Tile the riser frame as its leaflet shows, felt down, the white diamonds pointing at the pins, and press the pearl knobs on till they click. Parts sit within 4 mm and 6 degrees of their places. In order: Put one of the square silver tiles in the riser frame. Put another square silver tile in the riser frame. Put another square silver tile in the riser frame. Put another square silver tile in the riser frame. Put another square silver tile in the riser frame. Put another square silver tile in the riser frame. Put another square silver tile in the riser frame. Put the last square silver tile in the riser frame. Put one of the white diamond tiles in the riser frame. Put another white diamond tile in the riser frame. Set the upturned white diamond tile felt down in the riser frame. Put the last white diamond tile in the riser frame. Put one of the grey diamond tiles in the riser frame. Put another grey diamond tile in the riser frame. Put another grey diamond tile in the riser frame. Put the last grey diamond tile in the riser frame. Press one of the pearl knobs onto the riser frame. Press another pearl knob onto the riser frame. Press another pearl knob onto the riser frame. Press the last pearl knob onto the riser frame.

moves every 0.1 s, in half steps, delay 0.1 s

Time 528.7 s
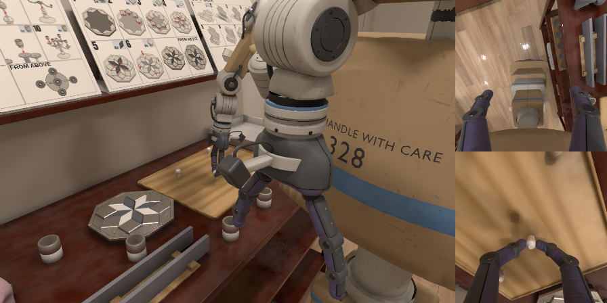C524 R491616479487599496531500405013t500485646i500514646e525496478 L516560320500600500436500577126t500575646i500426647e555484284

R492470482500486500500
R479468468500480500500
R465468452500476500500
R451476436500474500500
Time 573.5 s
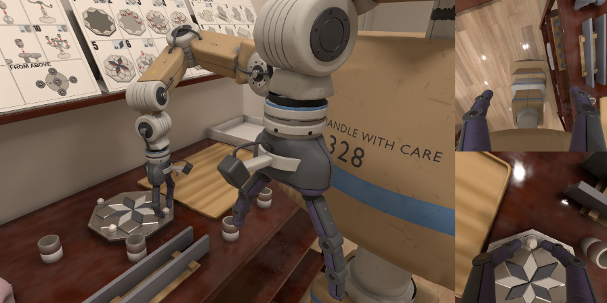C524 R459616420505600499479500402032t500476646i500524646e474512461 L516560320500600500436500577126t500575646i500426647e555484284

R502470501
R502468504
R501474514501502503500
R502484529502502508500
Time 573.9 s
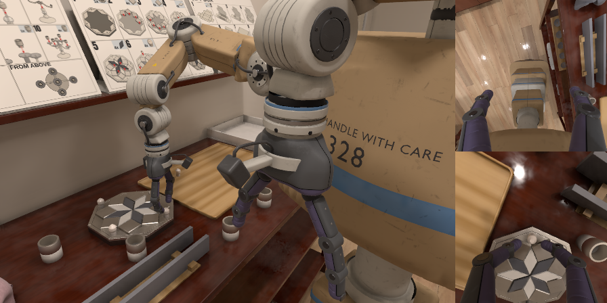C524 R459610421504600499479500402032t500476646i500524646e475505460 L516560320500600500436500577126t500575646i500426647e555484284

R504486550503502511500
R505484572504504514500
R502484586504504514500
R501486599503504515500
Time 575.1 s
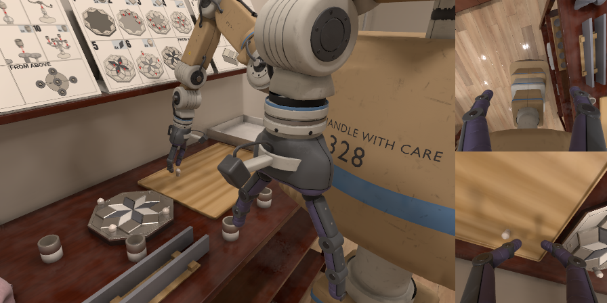C524 R457609473477597507473500404032t500476646i500524646e495488467 L516560320500600500436500577126t500575646i500426647e555484284

R504526553504502514500
R503526531502502508500
R503522515
R504520505
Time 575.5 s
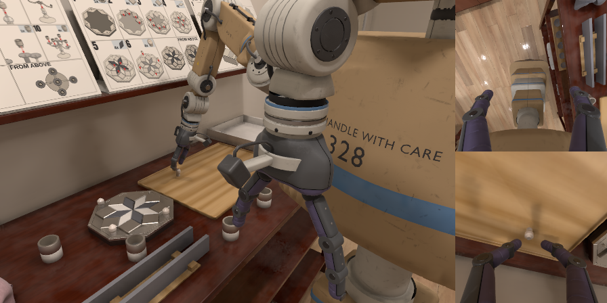C524 R457615486469595509471500404032t500476646i500524646e496494470 L516560320500600500436500577126t500575646i500426647e555484284

R503518499502500501500
R503514499
R503508499
R503504499
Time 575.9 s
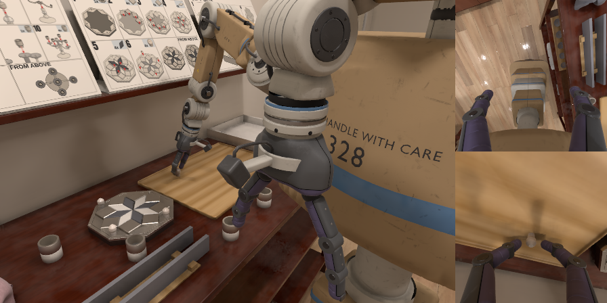C524 R457620487469594510471500404032t500476646i500524646e494498471 L516560320500600500436500577126t500575646i500426647e555484284

hold
hold
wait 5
R500496500
hold
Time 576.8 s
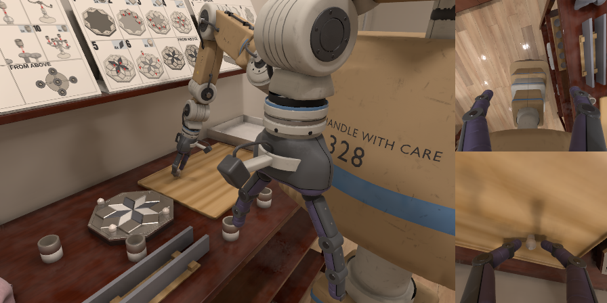C524 R457621486469594510471500404032t500476646i500524646e493499471 L516560320500600500436500577126t500575646i500426647e555484284

R503496499
hold
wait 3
Rt500504500i500495500
hold
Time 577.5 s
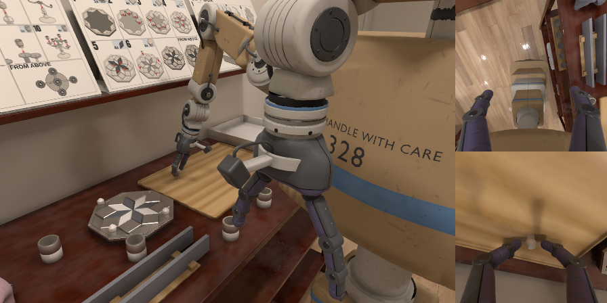C524 R457621486469594510471500404032t500476646i500524646e493499471 L516560320500600500436500577126t500575646i500426647e555484284

Rt500504500
Rt500504500i500495500
Rt500504500i500496500
Rt500504500i500495500
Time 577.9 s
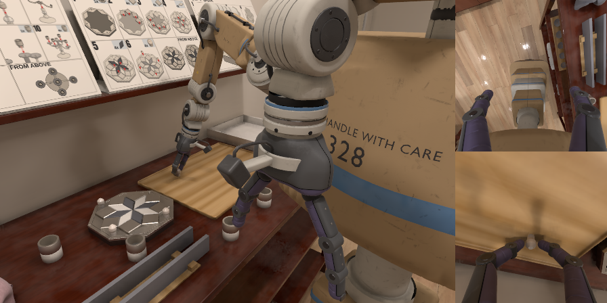C524 R457621486469594510471500404019t500482646i500518646e493499471 L516560320500600500436500577126t500575646i500426647e555484284

Rt500504500i500495500
Rt500504500i500495500
Rt500501500i500497499
Rt500504498i500493497
Rt500506497i500490495
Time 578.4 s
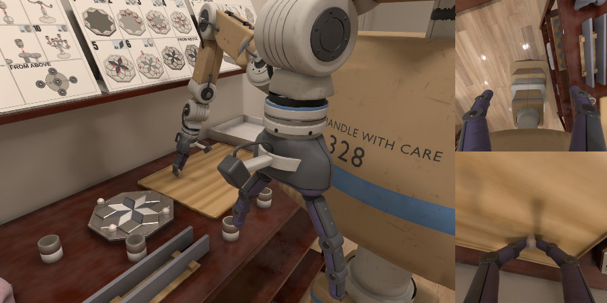C524 R457621486469594510471500404014t500484646i500515647e493499471 L516560320500600500436500577126t500575646i500426647e555484284

Ri500491496
Rt500507498i500491497
R503492499
R503484499
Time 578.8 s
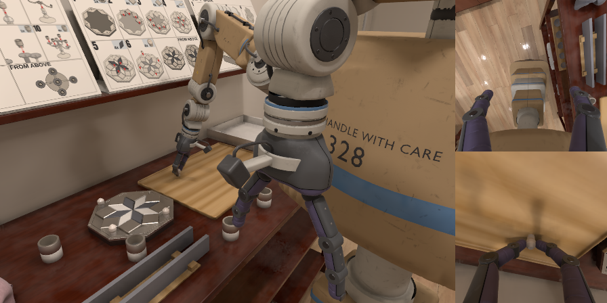C524 R457621486469594510471500404013t500485646i500514646e493499471 L516560320500600500436500577126t500575646i500426647e555484284

R503478499
R502472501
R500470496
R498468487500498500500
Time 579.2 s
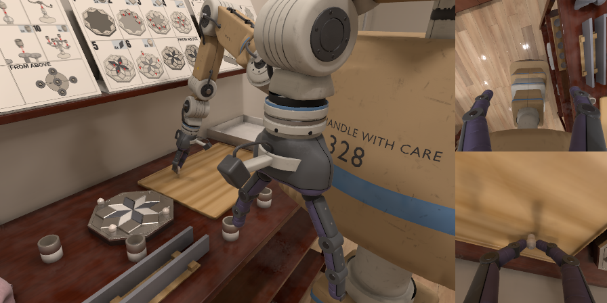C524 R457617486469594510471500404013t500485646i500515646e495496471 L516560320500600500436500577126t500575646i500426647e555484284

R491468472
R485466457500498500500
R477470439500498500500
R470478423500496500500
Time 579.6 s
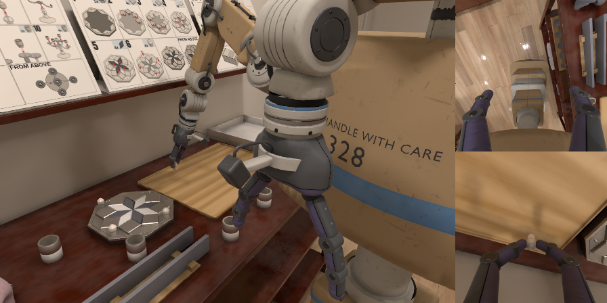C524 R455611481468594510472500404013t500485646i500515646e496490469 L516560320500600500436500577126t500575646i500426647e555484284

R464490413
R462496409498498499500
R463498412497496501500
R467498424
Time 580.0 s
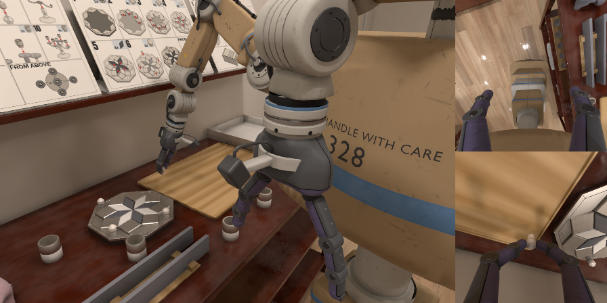C524 R446609462469595509474500403013t500485646i500515646e491491466 L516560320500600500436500577126t500575646i500426647e555484284

R475500440500498500500
R484504456500498500500
R492508473
R500512488
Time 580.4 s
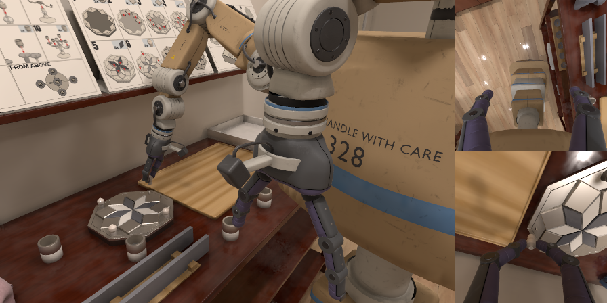C524 R441609451468595508475500403013t500485646i500515646e487494465 L516560320500600500436500577126t500575646i500426647e555484284

R504512498
R504510500
R503508499
hold
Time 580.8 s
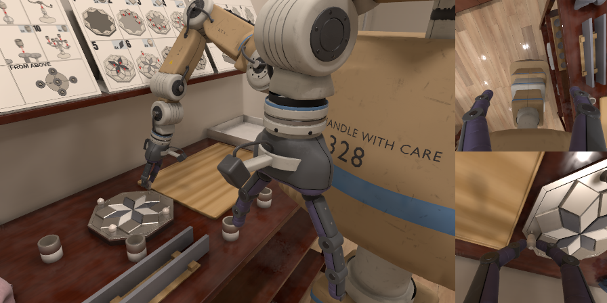C524 R441613449468595508476500403013t500485646i500515646e485498466 L516560320500600500436500577126t500575646i500426647e555484284

R503500499
hold
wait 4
R502500501
R502504501
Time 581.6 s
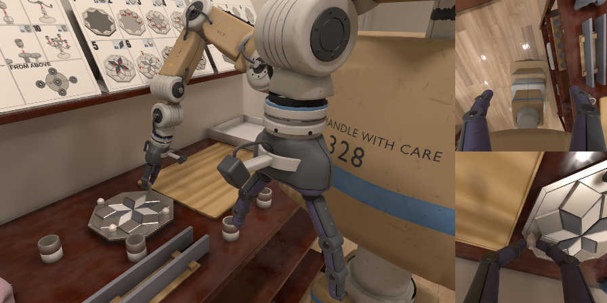C524 R441613449468594508476500403013t500485646i500515646e485498466 L516560320500600500436500577126t500575646i500426647e555484284

R502504501
R503504499
hold
R503500499
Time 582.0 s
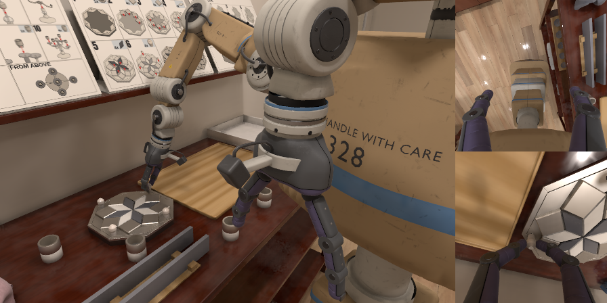C524 R441615449468594508476500403013t500485646i500515646e484499466 L516560320500600500436500577126t500575646i500426647e555484284

R503500499
R504502498
hold
hold
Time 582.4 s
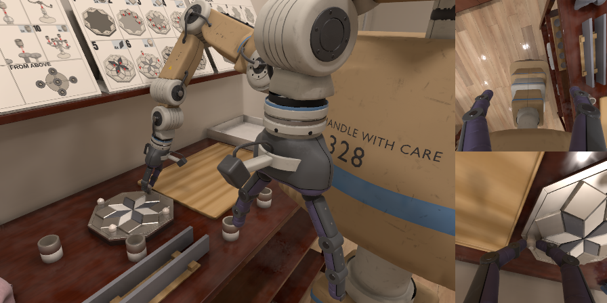C524 R441616449468594508476500403013t500485646i500515646e484500466 L516560320500600500436500577126t500575646i500426647e555484284

hold
hold
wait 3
Rt500513494i500481492
Rt500521490i500470484
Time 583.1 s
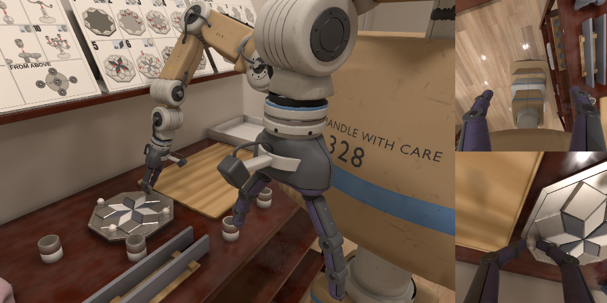C524 R441616449468594508476500403012t500485646i500515646e484500466 L516560320500600500436500577126t500575646i500426647e555484284

R502498501t500525486i500464478
R502500501
R503500502t500525486i500464478
R502500501t500522489i500467481
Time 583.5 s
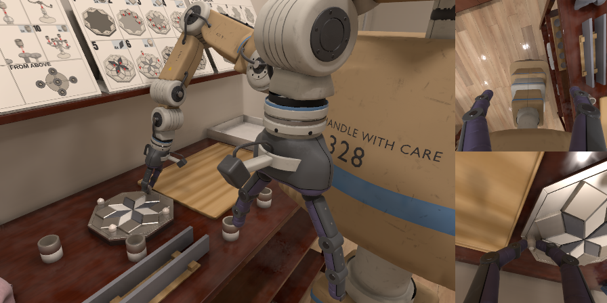C524 R441616449468594508476500403010t500487645i500514646e483500466 L516560320500600500436500577126t500575646i500426647e555484284

R502500501t500516493i500474488
R502502501t500512495i500480491
Rt500515493i500477489
R500502500t500517492i500473487
Rt500520490i500469484
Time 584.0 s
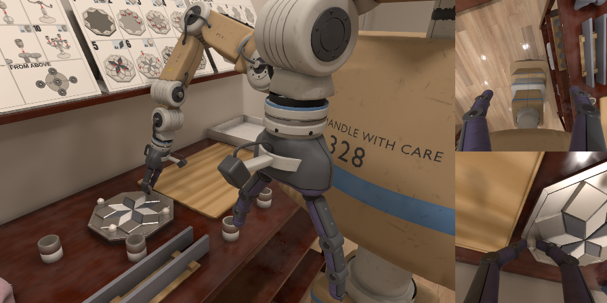C524 R441617449468594508476500403011t500486645i500514646e483500466 L516560320500600500436500577126t500575646i500426647e555484284

R502502501t500522488i500466481
Rt500525487i500463478
Rt500524487
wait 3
R500500500t500519491i500471485
R502498501t500515494i500476489
R502496501t500512495i500480492
R502494501t500510496i500483493
R503492499t500509497i500486495
R503492499t500507497i500487495
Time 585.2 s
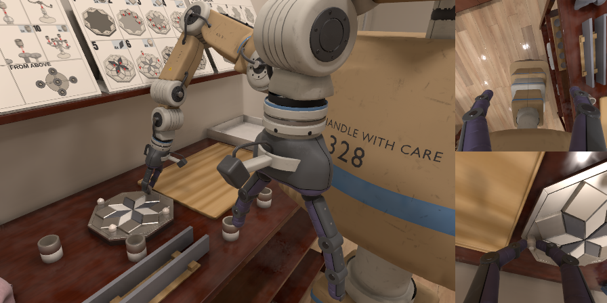C524 R441616449468595508476500403012t500486646i500514647e484500466 L516560320500600500436500577126t500575646i500426647e555484284

Rt500507497i500488495
Ri500489496
Rt500506497i500490496
Rt500506498
Ri500491497
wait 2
Rt500503499i500495498
Rt500499500i500499500
Rt500498500i500502500
Rt500496500i500504500
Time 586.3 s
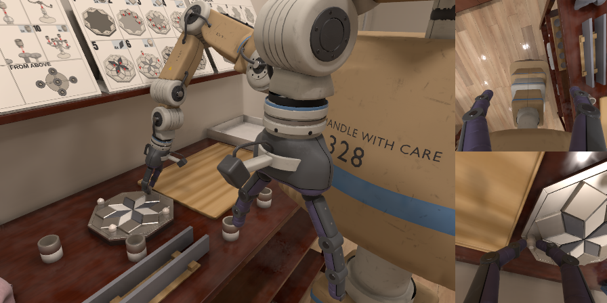C524 R441616449468594508476500403015t500484646i500516647e484500466 L516560320500600500436500577126t500575646i500426647e555484284

Rt500492499i500508499
Rt500493500
Rt500496500i500504500
hold
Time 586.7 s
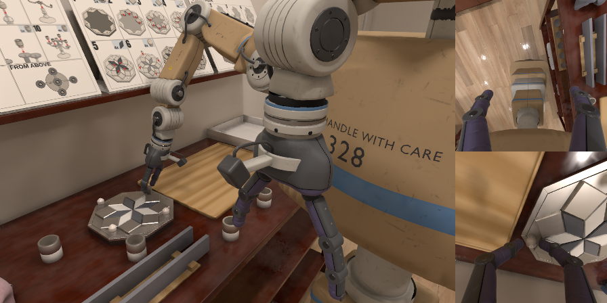C524 R441616449468594508476500403029t500477646i500522646e484500466 L516560320500600500436500577126t500575646i500426647e555484284

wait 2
R503488499
R503476499
R503464499
R504458500
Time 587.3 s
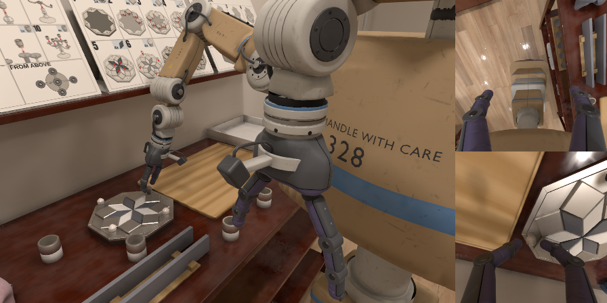C524 R441614449468594508476500403030t500476646i500523647e484498466 L516560320500600500436500577126t500575646i500426647e555484284

R507462499501492498500
R513470498501484494500t500497500i500503500
R522468494502478492500
R533460491502472492500t500495500i500505500
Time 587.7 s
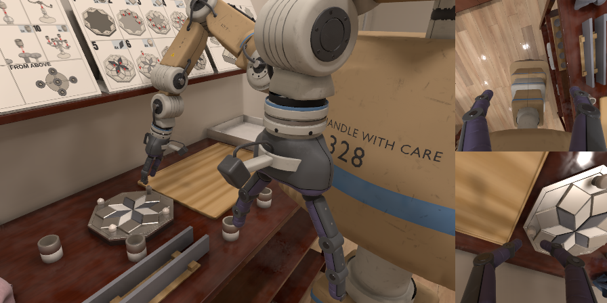C524 R442607449469595507481501402031t500476646i500523647e488492465 L516560320500600500436500577126t500575646i500426647e555484284

R542454487500470491500t500485500i500515500
R548450484500470491500t500495500i500505500
R552450481499470493500t500487500i500514500
R552452481498468492500t500496500i500505500
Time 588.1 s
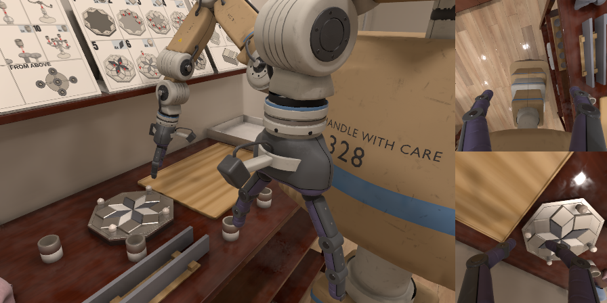C524 R452597446475597501504503400052t500465646i500534647e497480463 L516560320500600500436500577126t500575646i500426647e555484284

R550458480498468492500t500485500i500516500
R545468482498470492500t500477500i500524500
R536476486498478495500t500478499i500522499
R526482492499486497500t500487499
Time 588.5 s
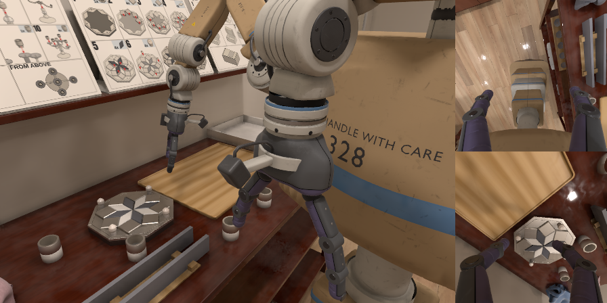C524 R462589442480598495526501404093t500444647i500554648e505474461 L516560320500600500436500577126t500575646i500426647e554484284

R515488495499492497500
hold
hold
hold
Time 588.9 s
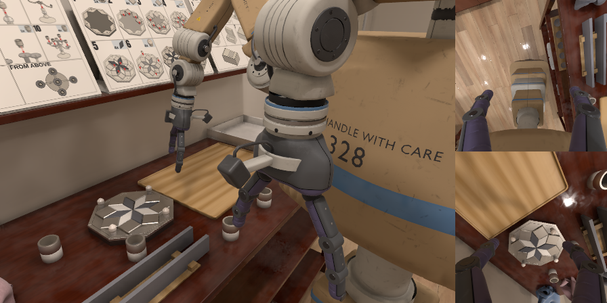C524 R464588441482598494531500405109t500437646i500562646e506473461 L516560320500600500436500577126t500575646i500426647e554484284

hold
hold
hold
hold
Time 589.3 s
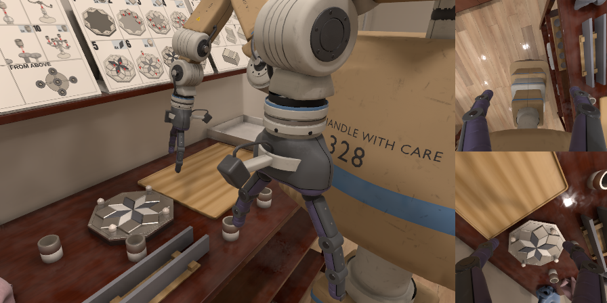C524 R464588441482598494531500405109t500436646i500562646e506473461 L516560320500600500436500577126t500575646i500426647e555484284

hold
hold
hold
hold
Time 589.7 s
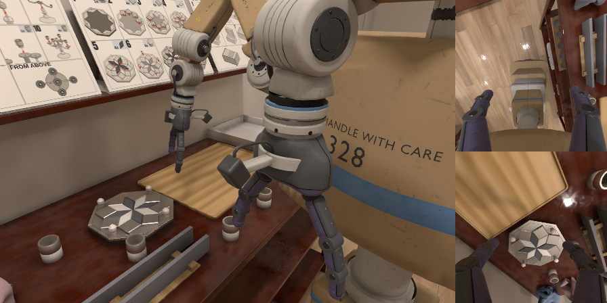C524 R464588441482598494531500405109t500436646i500562646e506473461 L516560320500600500436500577126t500575646i500426647e555484284

done
